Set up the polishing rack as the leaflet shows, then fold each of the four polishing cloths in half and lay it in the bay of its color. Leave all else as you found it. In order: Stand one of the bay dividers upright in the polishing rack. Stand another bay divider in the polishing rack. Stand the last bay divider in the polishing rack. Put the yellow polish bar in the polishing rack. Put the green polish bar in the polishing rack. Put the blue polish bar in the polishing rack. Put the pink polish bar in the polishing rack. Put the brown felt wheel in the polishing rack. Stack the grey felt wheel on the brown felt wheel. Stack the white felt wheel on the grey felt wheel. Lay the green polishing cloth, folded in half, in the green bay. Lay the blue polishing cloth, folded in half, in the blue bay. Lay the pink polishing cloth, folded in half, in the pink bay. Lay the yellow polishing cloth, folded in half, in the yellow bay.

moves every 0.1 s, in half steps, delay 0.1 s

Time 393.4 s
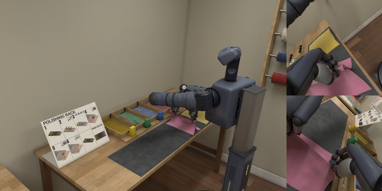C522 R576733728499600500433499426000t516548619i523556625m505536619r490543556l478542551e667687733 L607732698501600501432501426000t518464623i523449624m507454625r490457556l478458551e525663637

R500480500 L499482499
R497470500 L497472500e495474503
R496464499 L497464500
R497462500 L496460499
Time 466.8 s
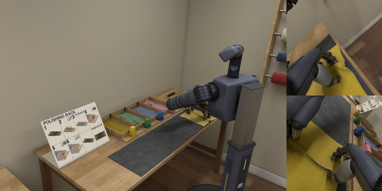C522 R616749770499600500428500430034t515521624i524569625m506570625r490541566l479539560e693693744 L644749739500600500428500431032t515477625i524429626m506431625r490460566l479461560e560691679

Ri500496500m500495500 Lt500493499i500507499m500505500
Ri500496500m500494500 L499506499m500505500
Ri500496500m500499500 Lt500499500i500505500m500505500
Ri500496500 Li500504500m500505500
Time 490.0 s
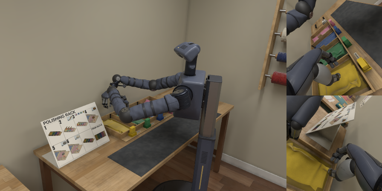C522 R441709705499600500435500424022t515528625i523565625m507566625r490540566l479539560e527679746 L472708677500600499436499423022t515472624i524435626m506434625r490460566l479461560e481670588

L506490500
hold
hold
R511488499t500496500i500504500m500504500 L513490498t500504500i500496500m500496500
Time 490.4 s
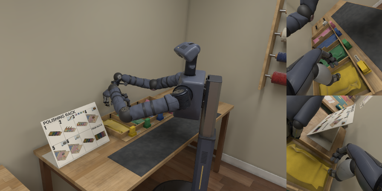C522 R442706705500600500435500424022t515528625i523565625m507566625r490540566l479539560e528679748 L473706677500600499436500423022t515472624i524435626m506434625r490460566l479461560e481669587

R524474497t500488500i500513500m500512500 L528476496t500512500i500488500m500488500
R537470495t500480500i500520500m500520500 L538472494t500520500i500480500m500480500
R545474492t500475500i500525500m500525500 L543474490t500525500i500475500m500475500e499488480
R550478489t500474500i500526500m500526500 L551478492t500526500i500473500m500474500e500490479
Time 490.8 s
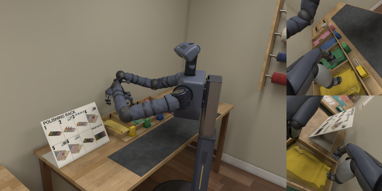C522 R450700704499600500435500424059t515510625i524585626m507585626r490540566l479539560e532679752 L481701675500600500436499423060t515490625i524415626m506415626r490460566l479461560e481667584

R556482488t500478498m500522499 L556482494t500522498i500479498m500478499e502496483
R559486488i500510499 L556486491m500487499e503500484
R556488488t500494498i500504498 L552490490e503500484
R549492490i500503499m500501500 L549494490
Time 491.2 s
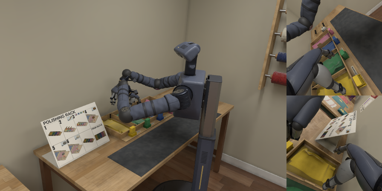C522 R461697701499600500435500424096t515489623i524603625m507606625r490540566l479539560e536680756 L492697674500600500436499423096t515511623i524395624m507394625r490460566l479461560e481667582

R539496492 L542498489
R529500491 L531500493501500499500
R519502493 L522500496
R511502497
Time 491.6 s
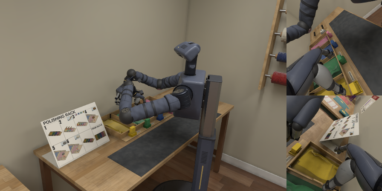C522 R469697699499600500435500424096t515488623i524606624m507606625r490540566l479539560e542682760 L501697672500600500436500423096t515512623i524395624m507394625r490460566l479461560e482667579

L503500500
hold
hold
hold
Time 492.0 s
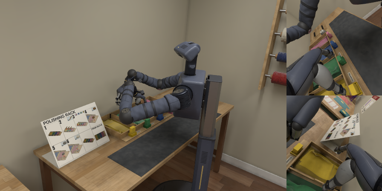C522 R469697699500600500435500424096t515488623i524606624m507606625r490540566l479539560e542682760 L501697672500600500436500423096t515512623i524395624m507394625r490460566l479461560e482667579

B498500500
B489500500
B477500500
B465500500
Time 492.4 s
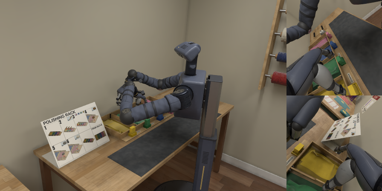C522 R473698698500600500435500424096t515488623i524606624m507606625r490540566l479539560e547682759 L505698671501600500436500423096t515512623i524395624m507394625r490460566l479461560e487667578

B455500500
B446500500
B441500499
B439500499
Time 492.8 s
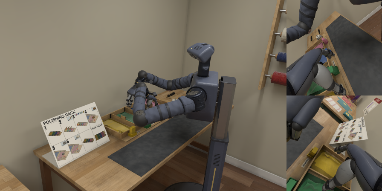C522 R496697692500600500435500424096t515488623i524606624m507606625r490540566l479539560e569682753 L528697665500600500436500423096t515512623i524395624m507394625r490460566l479461560e509667572

B439500500
B442500500
B447500500
B456500499
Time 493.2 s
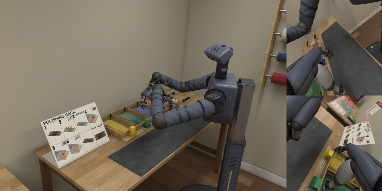C522 R519697686500600500435500424096t515488623i524606624m507606625r490540566l479539560e588682747 L551697658500600500436500423096t515512623i524395624m507394625r490460566l479461560e528667566

B466500500
B478500500
B490500500
hold
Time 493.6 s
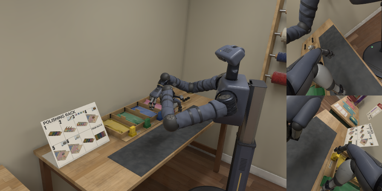C522 R532696682499600500435500424096t515488623i524606624m507606625r490540566l479539560e604682743 L564697655500600500436500424096t515512623i524395624m507394625r490460566l479461560e543667562

hold
hold
hold
hold
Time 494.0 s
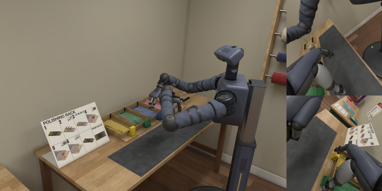C522 R531697683500600500435500424096t515488623i524606624m507606625r490540566l479539560e604682743 L563697655500600500436500424096t515512623i524395624m507394625r490460566l479461560e543667562

hold
hold
hold
hold
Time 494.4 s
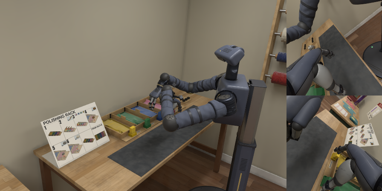C522 R531697683500600500435500424096t515488623i524606624m507606625r490540566l479539560e604682743 L563697655500600500436500424096t515512623i524395624m507394625r490460566l479461560e543667562

hold
hold
hold
hold
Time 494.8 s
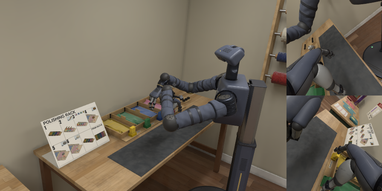C522 R531697682500600500435500424096t515488623i524606624m507606625r490540566l479539560e604682743 L563697655500600500436500424096t515512623i524395624m507394625r490460566l479461560e543667562

hold
hold
hold
hold
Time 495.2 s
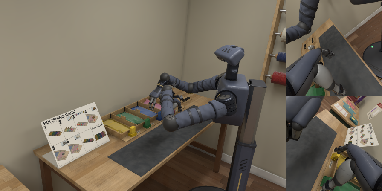C522 R531697682500600500435500424096t515488623i524606624m507606625r490540566l479539560e604682743 L563697655500600500436500424096t515512623i524395624m507394625r490460566l479461560e543667562

hold
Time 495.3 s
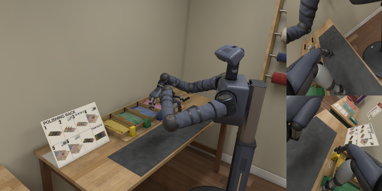C522 R531697682500600500435500424096t515488623i524606624m507606625r490540566l479539560e604682743 L563697655500600500436500424096t515512623i524395624m507394625r490460566l479461560e543667562

hold
hold
hold
hold
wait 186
done
